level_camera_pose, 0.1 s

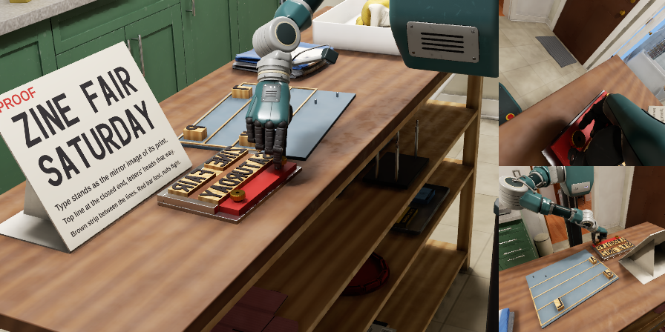R 27 623 1400, 0 100 0, -18 0 -98, 18, tips 15 23 124, 15 70 125, 7 43 74, -10 40 66, -22 39 60. Base. Camera 664, -2 41 91, 100 5 0
R507656600500600500482500402018t500500500i500500500m500500500r500500500l500500500 B500500500

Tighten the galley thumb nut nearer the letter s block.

R507656600500600500494500400015t500502500i500498500
